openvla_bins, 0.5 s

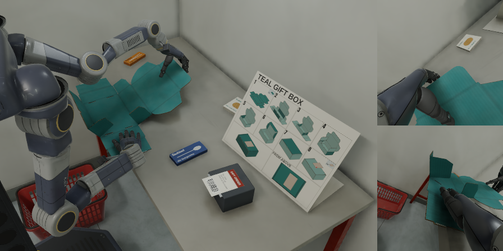R -235 124 1396, -7 55 83, -24 -82 52, 30, tips 56 104 74, 27 143 97, 4 154 101, -17 144 97, -40 123 85. L -62 -228 1544, -8 78 62, -88 24 -42, 96, tips 15 13 123, 21 -106 124, 4 -107 125, -12 -108 121, -28 -104 102. Base. Camera 1774, 0 -75 -66

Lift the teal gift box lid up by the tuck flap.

127 130 130 128 128 128 78 128 128 128 128 128 128 128 128 128 128 127 129 128 128 128 128 131 130 126 127 130 255 128 128 128 128 128 128 128 128 128 128 128 128 128 128 128 128 128 128
